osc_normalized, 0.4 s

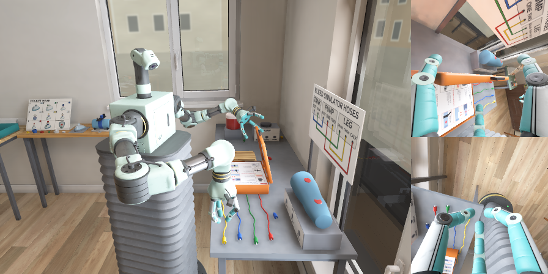R 445 -304 238, 0 0 -100, -100 -1 0, 21, tips 0 -18 147, 16 9 147, -16 10 147. L 467 463 300, 76 -49 -42, 36 -23 91, 142, tips 0 82 146, 71 -41 147, -71 -41 147. Base. Camera 633 -1063 828, -28 89 -35, 96 29 -3

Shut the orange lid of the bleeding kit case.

[0.001, -0.002, -0.001, 0.000, 0.000, 0.000, 0.71, 0.000, 0.000, 0.000, 0.000, 0.000, 0.000, 0.000, 0.000, 0.000, -0.151, -0.203, -0.056, 0.126, -0.105, -0.174, -1.00, 0.000, 0.000, 0.000, 0.009, -0.001, -0.001, 0.000, 0.000, 0.000, 0.000, 0.000, 0.000]
